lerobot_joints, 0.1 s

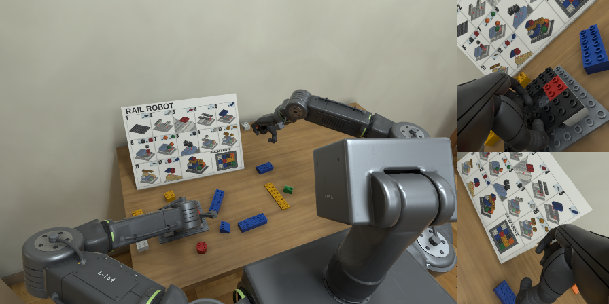R joints 100 45 -93 88 84 -58 21, 620 -179 193, 0 0 -100, 91 42 0, 26, tips 13 13 91, 13 66 91, 5 37 62, -8 34 55, -18 33 50. L joints 89 49 -111 123 32 -68 93, 498 149 35, 9 0 -100, -100 0 -9, 15, tips 15 -20 91, 14 -59 92, 5 -37 63, -8 -34 55, -18 -33 50. Torso joints 631. Base. Camera -58 247 789, 70 -31 -64, -37 -93 4
{"right_j1.pos": 99.5, "right_j2.pos": 45.3, "right_j3.pos": -93.4, "right_j4.pos": 88.4, "right_j5.pos": 83.9, "right_j6.pos": -58.3, "right_j7.pos": 21.2, "right_grip.pos": 32, "right_thumb_x.pos": 13.0, "right_thumb_y.pos": 13.1, "right_thumb_z.pos": 91.0, "right_index_x.pos": 13.2, "right_index_y.pos": 65.8, "right_index_z.pos": 90.9, "right_middle_x.pos": 5.3, "right_middle_y.pos": 36.7, "right_middle_z.pos": 62.2, "right_ring_x.pos": -8.0, "right_ring_y.pos": 34.1, "right_ring_z.pos": 55.5, "right_little_x.pos": -17.8, "right_little_y.pos": 33.1, "right_little_z.pos": 50.1, "left_j1.pos": 89.4, "left_j2.pos": 48.8, "left_j3.pos": -111.4, "left_j4.pos": 123.4, "left_j5.pos": 32.3, "left_j6.pos": -68.1, "left_j7.pos": 92.6, "left_grip.pos": 19, "left_thumb_x.pos": 14.5, "left_thumb_y.pos": -20.4, "left_thumb_z.pos": 90.5, "left_index_x.pos": 13.9, "left_index_y.pos": -59.2, "left_index_z.pos": 91.6, "left_middle_x.pos": 5.3, "left_middle_y.pos": -36.6, "left_middle_z.pos": 62.5, "left_ring_x.pos": -8.4, "left_ring_y.pos": -33.9, "left_ring_z.pos": 55.5, "left_little_x.pos": -18.2, "left_little_y.pos": -32.9, "left_little_z.pos": 50.3, "t1.pos": 631.0, "forward.pos": 0.0, "left.pos": 0.0, "turn_left.pos": 0.0}

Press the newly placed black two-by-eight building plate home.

{"right_j1.pos": 99.4, "right_j2.pos": 44.9, "right_j3.pos": -93.4, "right_j4.pos": 87.6, "right_j5.pos": 84.1, "right_j6.pos": -58.4, "right_j7.pos": 20.9, "right_grip.pos": 32, "right_thumb_x.pos": 12.3, "right_thumb_y.pos": 12.4, "right_thumb_z.pos": 90.7, "right_index_x.pos": 13.1, "right_index_y.pos": 66.2, "right_index_z.pos": 90.8, "right_middle_x.pos": 5.3, "right_middle_y.pos": 36.9, "right_middle_z.pos": 62.3, "right_ring_x.pos": -8.1, "right_ring_y.pos": 34.2, "right_ring_z.pos": 54.9, "right_little_x.pos": -17.6, "right_little_y.pos": 33.2, "right_little_z.pos": 50.1, "left_j1.pos": 88.8, "left_j2.pos": 47.9, "left_j3.pos": -113.2, "left_j4.pos": 122.0, "left_j5.pos": 30.7, "left_j6.pos": -66.8, "left_j7.pos": 94.1, "left_grip.pos": 22, "left_thumb_x.pos": 14.6, "left_thumb_y.pos": -16.9, "left_thumb_z.pos": 92.8, "left_index_x.pos": 14.0, "left_index_y.pos": -58.5, "left_index_z.pos": 91.5, "left_middle_x.pos": 5.3, "left_middle_y.pos": -36.5, "left_middle_z.pos": 62.8, "left_ring_x.pos": -8.4, "left_ring_y.pos": -33.9, "left_ring_z.pos": 55.9, "left_little_x.pos": -17.9, "left_little_y.pos": -32.9, "left_little_z.pos": 50.6, "t1.pos": 630.0, "forward.pos": -0.1, "left.pos": 0.0, "turn_left.pos": 0.0}
